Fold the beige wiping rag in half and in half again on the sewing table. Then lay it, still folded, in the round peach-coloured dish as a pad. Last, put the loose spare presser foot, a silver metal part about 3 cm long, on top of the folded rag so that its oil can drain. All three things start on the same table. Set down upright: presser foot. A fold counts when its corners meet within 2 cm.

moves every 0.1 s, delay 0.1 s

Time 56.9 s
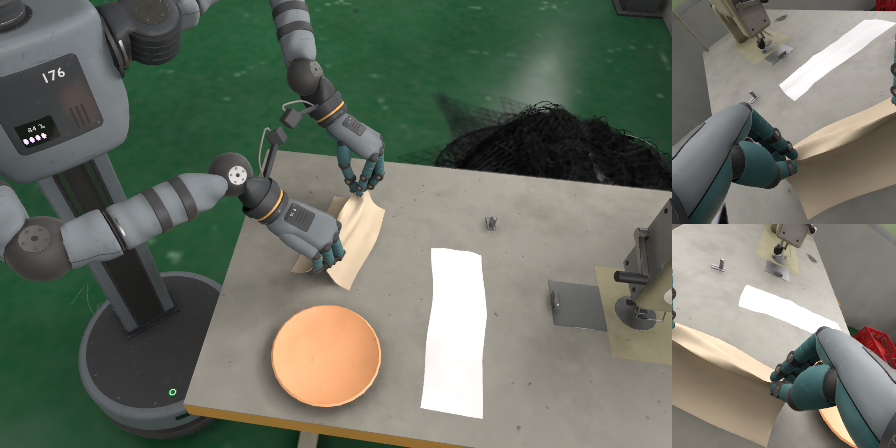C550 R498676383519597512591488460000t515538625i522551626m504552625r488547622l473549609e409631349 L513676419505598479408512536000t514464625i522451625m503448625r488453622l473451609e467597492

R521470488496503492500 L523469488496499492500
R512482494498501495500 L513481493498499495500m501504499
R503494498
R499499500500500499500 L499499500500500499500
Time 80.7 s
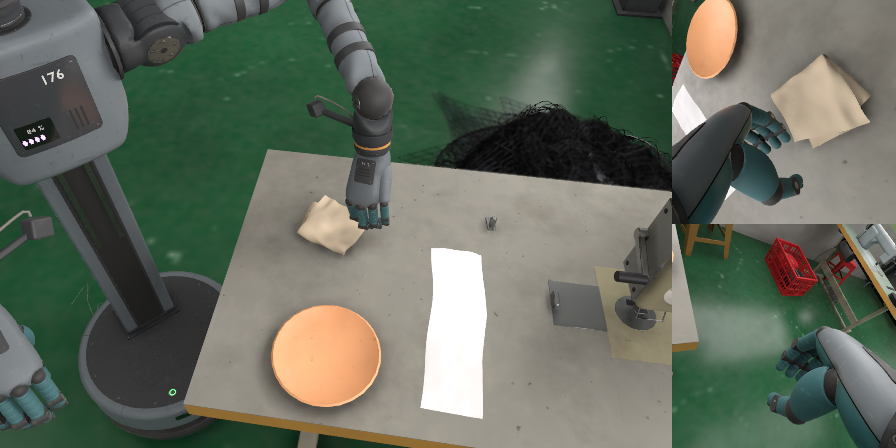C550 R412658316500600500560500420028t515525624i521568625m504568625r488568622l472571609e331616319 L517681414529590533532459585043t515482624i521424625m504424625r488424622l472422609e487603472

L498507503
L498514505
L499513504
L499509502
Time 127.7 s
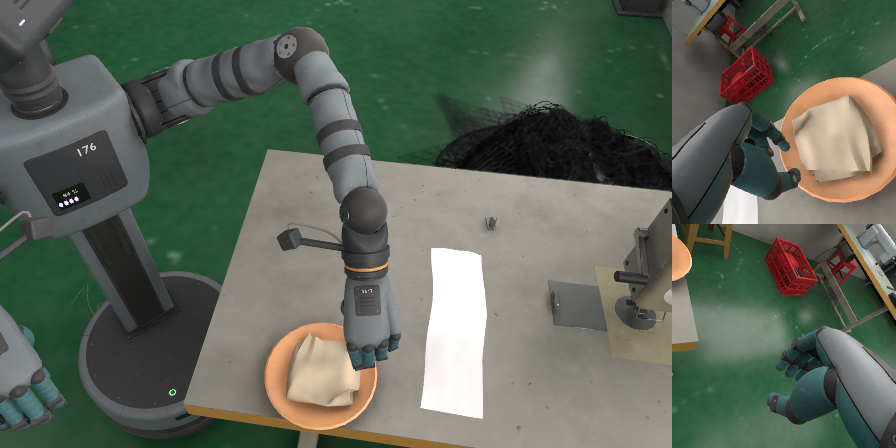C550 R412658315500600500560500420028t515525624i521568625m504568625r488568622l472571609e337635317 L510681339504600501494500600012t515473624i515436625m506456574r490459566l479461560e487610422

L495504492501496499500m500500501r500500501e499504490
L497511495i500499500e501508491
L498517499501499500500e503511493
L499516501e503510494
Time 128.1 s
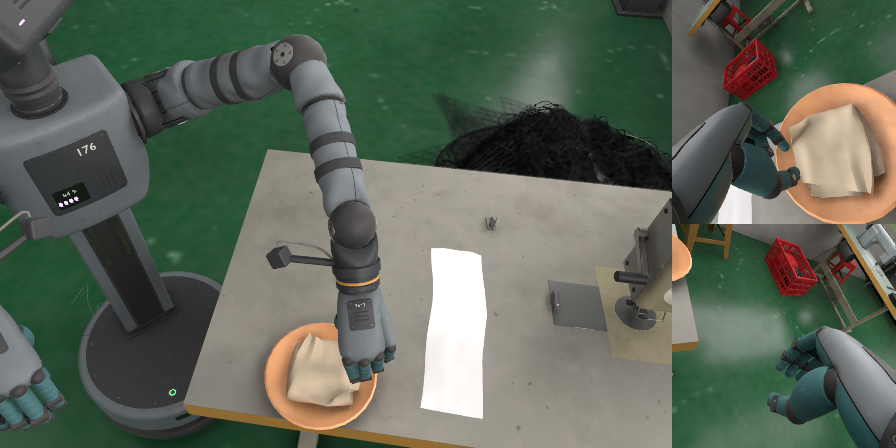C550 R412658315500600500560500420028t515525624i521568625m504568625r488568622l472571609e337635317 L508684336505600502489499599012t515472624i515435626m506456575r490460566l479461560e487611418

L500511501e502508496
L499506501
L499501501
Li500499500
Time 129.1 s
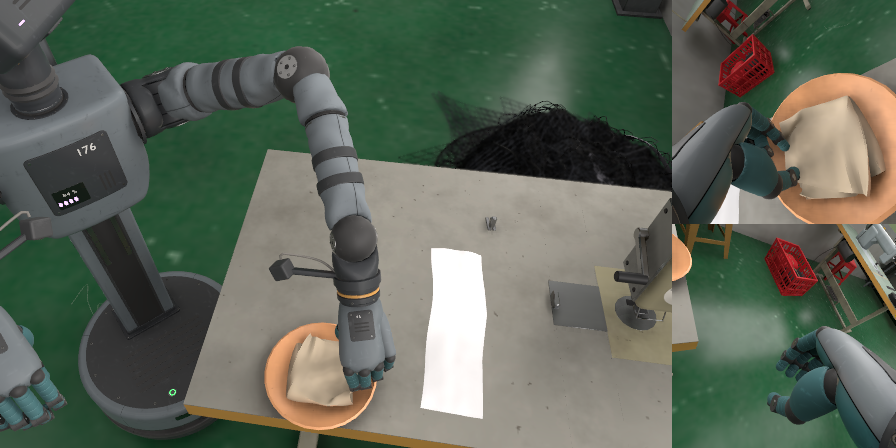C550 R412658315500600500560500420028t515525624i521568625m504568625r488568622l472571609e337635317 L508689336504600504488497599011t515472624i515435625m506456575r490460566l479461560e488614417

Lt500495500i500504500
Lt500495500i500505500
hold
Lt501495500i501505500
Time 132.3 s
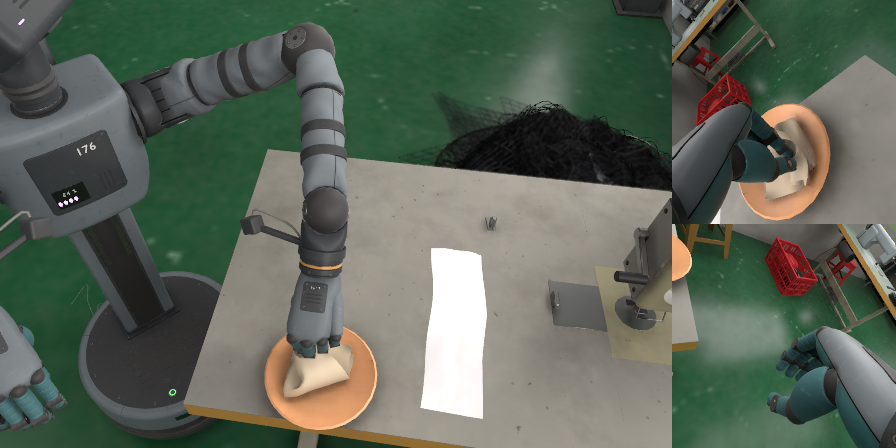C550 R412658315500600500560500420028t515525624i521568625m504568625r488568622l472571609e337635317 L490683343501600499515500599000t514461626i516446626m506455563r490457556l478458551e490612429

hold
hold
hold
hold
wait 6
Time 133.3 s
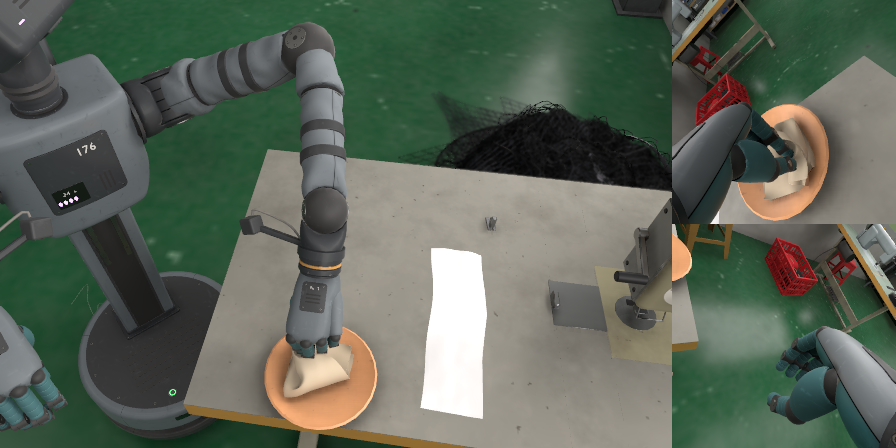C550 R412658315500600500560500420028t515525624i521568625m504568625r488568622l472571609e337635317 L490683343500600500515500599000t514461626i516446626m506455563r490457556l478458551e490612428

hold
hold
hold
hold
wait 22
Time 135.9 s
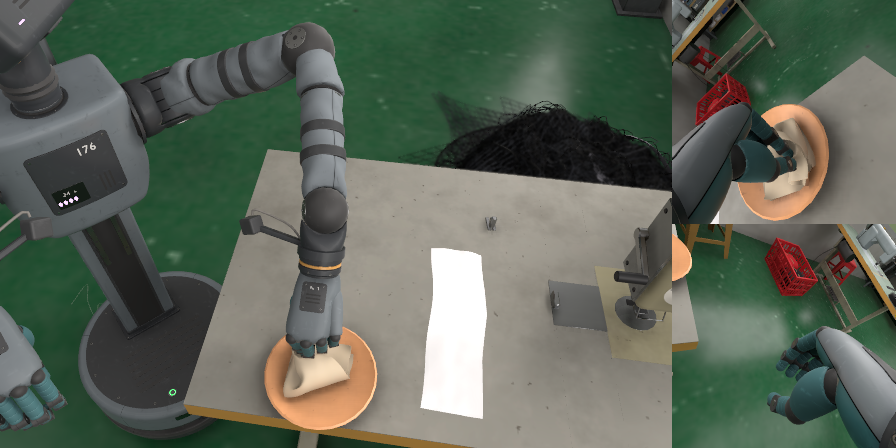C550 R412658315500600500560500420028t515525624i521568625m504568625r488568622l472571609e337635317 L490683343500600500515500599000t514460626i516446626m506455563r490457556l478458551e490612428

hold
hold
hold
hold
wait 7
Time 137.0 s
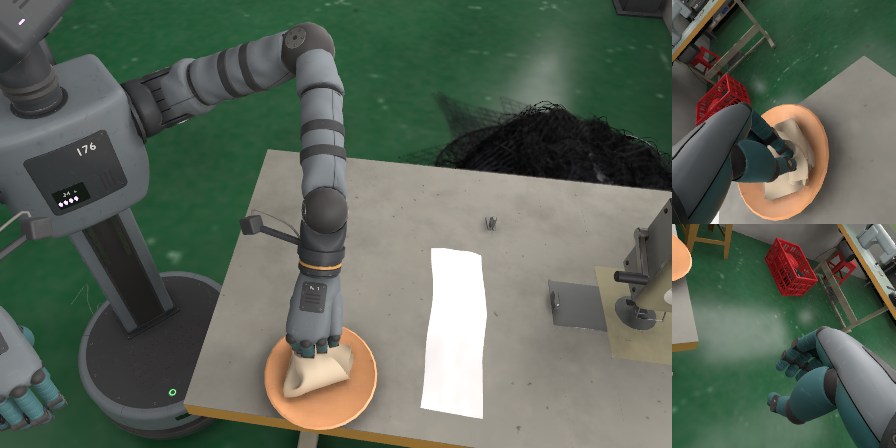C550 R412658315500600500560500420028t515525624i521568625m504568625r488568622l472571609e337635317 L490683343500600500515500599000t514460626i516446626m506455563r490457556l478458551e490612428

hold
hold
hold
L498491502500501500500
L498483503500502500500
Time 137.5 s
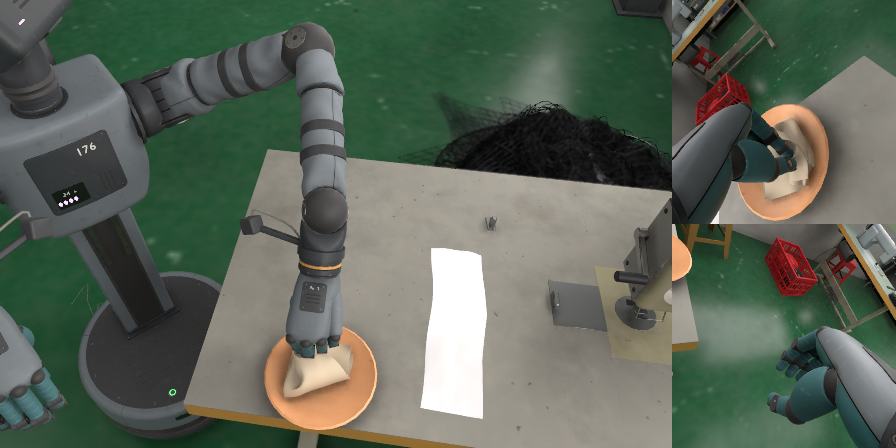C550 R412658315500600500560500420028t515525624i521568625m504568625r488568622l472571609e337635317 L490683343500600500515500599000t514460626i516446626m506455563r490457556l478458551e490612428

L499480503500502500500
L503482503500502500500
L509491502500500500500
L514501500500498500500
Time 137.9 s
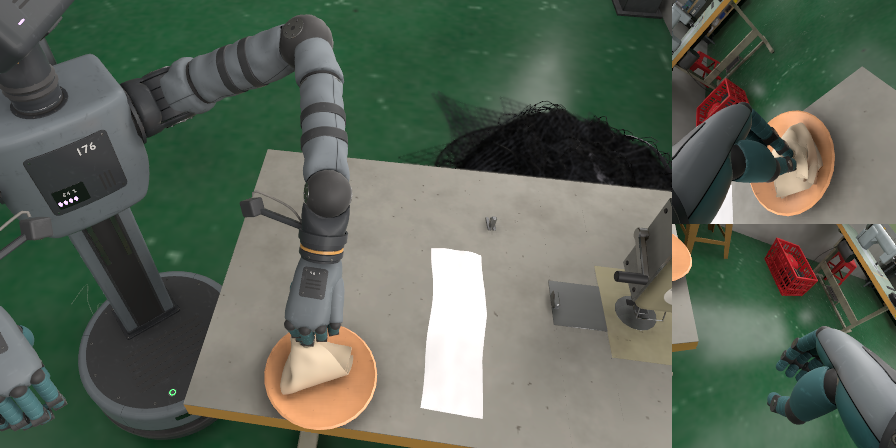C550 R412658315500600500560500420028t515525624i521568625m504568625r488568622l472571609e337635317 L491675344500600500518500598000t514460626i516446626m506455563r490457556l478458551e489610431

L517509499500497500500
L518514499500496500500
L516515500500496500500
L513514500e505514495
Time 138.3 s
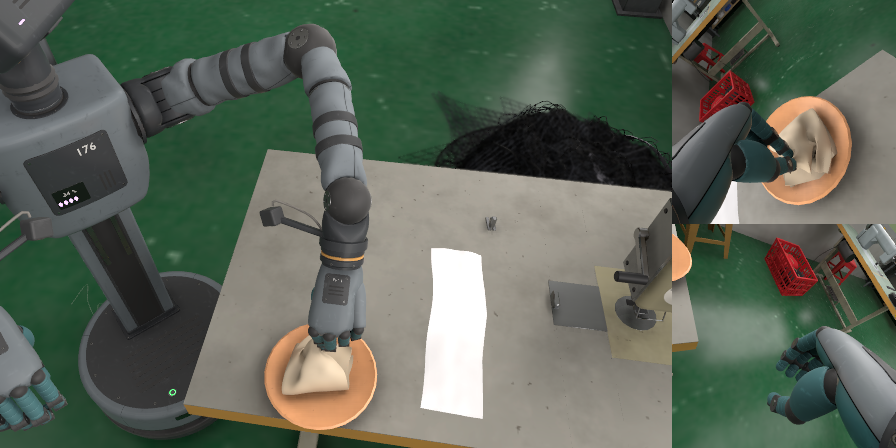C550 R412658315500600500560500420028t515525624i521568625m504568625r488568622l472571609e337635317 L498679343500600500512500599000t514460626i516446626m506455563r490457556l478458551e490613430

L509512500
L506509500500499499500
hold
L500500501
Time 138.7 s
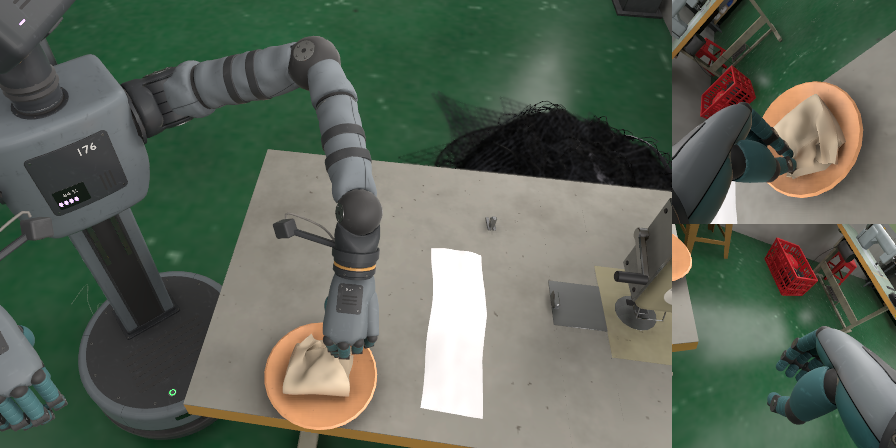C550 R412658315500600500560500420028t515525624i521568625m504568625r488568622l472571609e337635317 L502684343500600500511500599000t514460626i516446626m506455563r490457556l478458551e492617428

hold
hold
hold
hold
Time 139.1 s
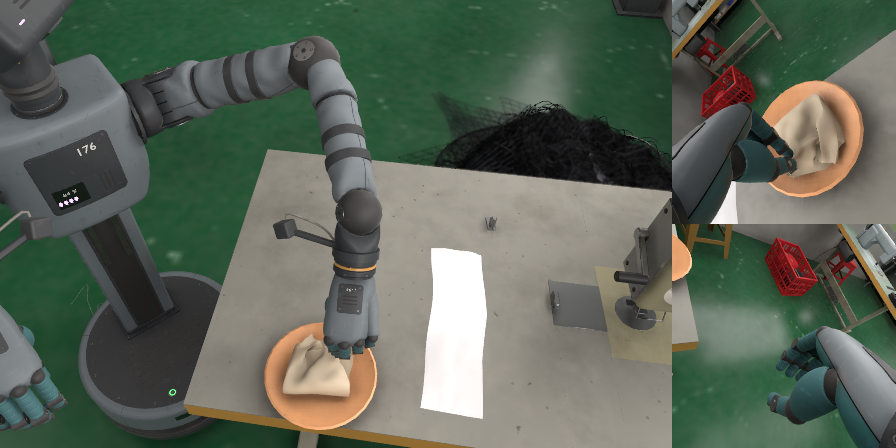C550 R412658315500600500560500420028t515525624i521568625m504568625r488568622l472571609e337635317 L503684343500600500511500599000t514460626i516446626m506455563r490457556l478458551e492617428

hold
hold
hold
hold
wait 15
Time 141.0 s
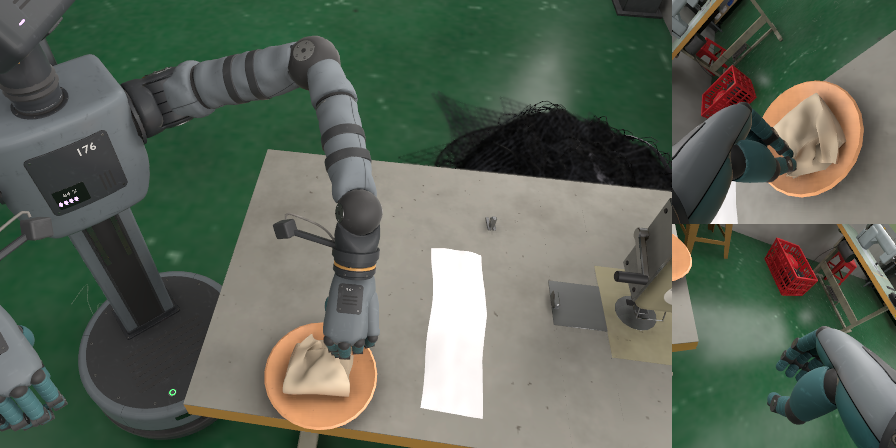C550 R412658315500600500560500420028t515525624i521568625m504568625r488568622l472571609e337635317 L503684343500600500511500599000t514460626i516446626m506455563r490457556l478458551e492617428

hold
hold
hold
hold
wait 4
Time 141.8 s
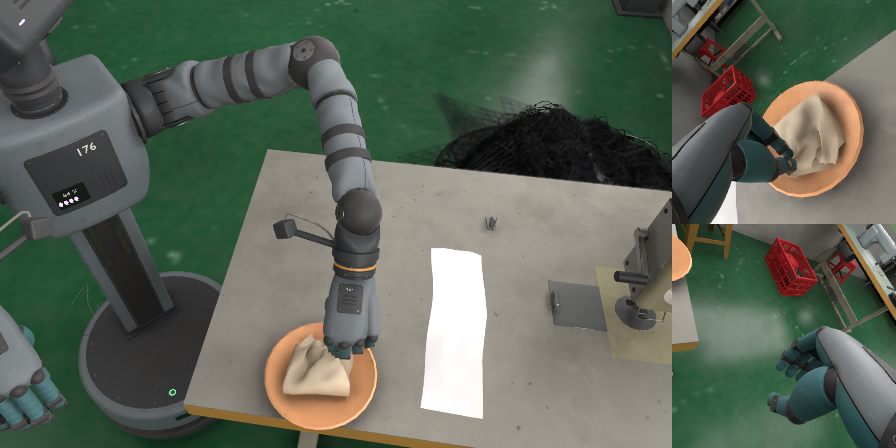C550 R412658315500600500560500420028t515525624i521568625m504568625r488568622l472571609e337635317 L503684343500600500511500599000t514460626i516446626m506455563r490457556l478458551e492617428

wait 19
L499503501
L500507500
L500508500e500502495
L499505500e499500495
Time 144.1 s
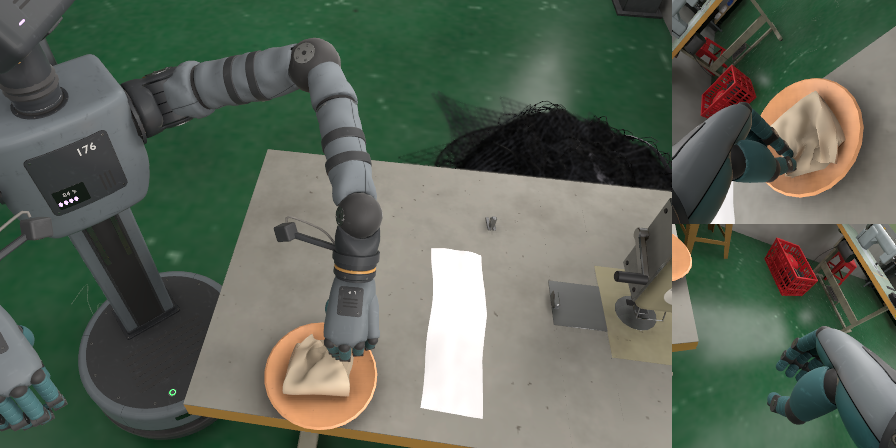C550 R412658315500600500560500420028t515525624i521568625m504568625r488568622l472571609e337635317 L503686343500600500511500599000t514460626i516446626m506455563r490457556l478458551e492618428

L499502501t502489496i502511496m500500502r500501502l500501501e499500496
Lt501500498i500500498m500501506r500502507l501501503e500501498
Lt500508499i498490500m500503509r500502506l501503506
Lt500509499i498491499m500501508l501502507
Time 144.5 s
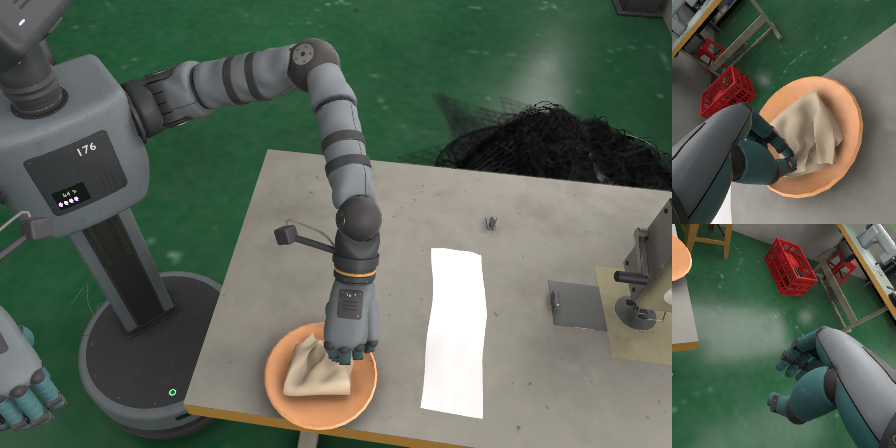C550 R412658315500600500560500420028t515525624i521568625m504568625r488568622l472571609e337635317 L503687343501600500511500599000t515461625i516445626m506456567r490459560l478459553e492617427

Lt500509500i499491500r500500502
Lt500504500i499497500m500500502r500500502
Li500499500m500500502r500500502l500500502
Lr500500502l500500501
L499496500r500500502
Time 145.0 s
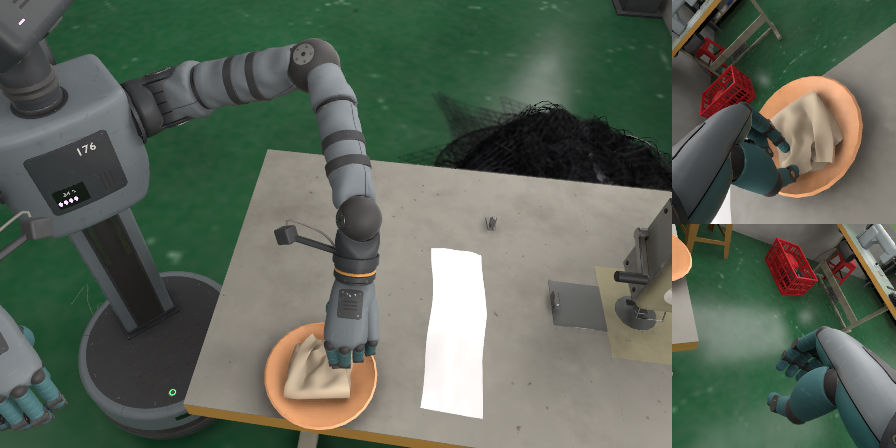C550 R412658315500600500560500420028t515525624i521568625m504568625r488568622l472571609e337635317 L503687343500600500511500599008t515470625i515437626m507457573r490459564l479461559e492617427

L499491499t500502500i500498500
L502484496t500503500i499497500
L507479494t500502500
L515479491t501503500i500497500
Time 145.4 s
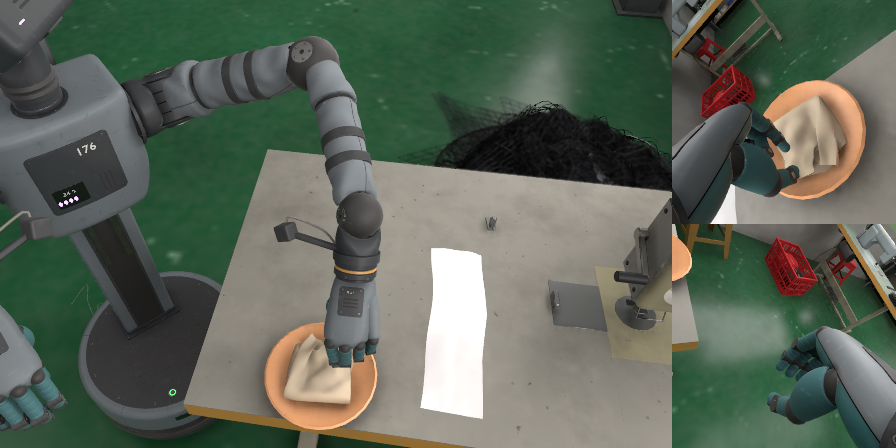C550 R412658315500600500560500420028t515525624i521568625m504568625r488568622l472571609e337635317 L503684342500600500511500599010t515471625i515436625m507457574r490459565l478461560e491616427

L521483490t500502500
L514491494
L504497499
L500499501499500500500
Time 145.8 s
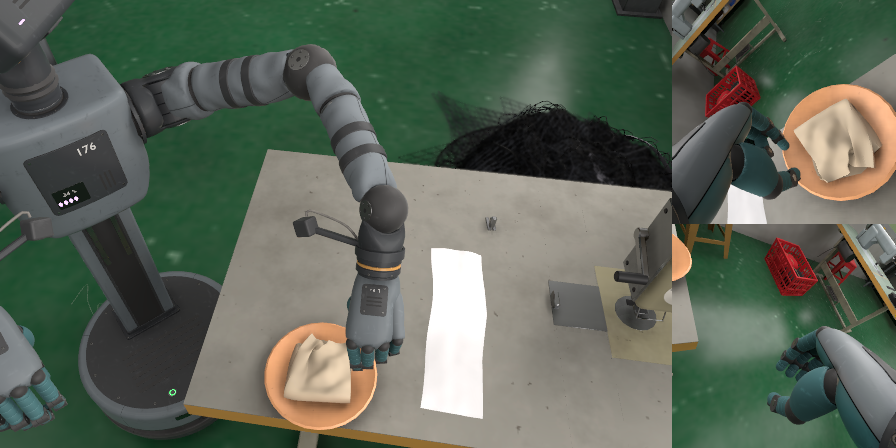C550 R412658315500600500560500420028t515525624i521568625m504568625r488568622l472571609e337635317 L510677338500600500511500599014t515474625i515433625m507457574r490459566l478461560e490617422

hold
hold
L506493511500494500500
L514486522500488500500
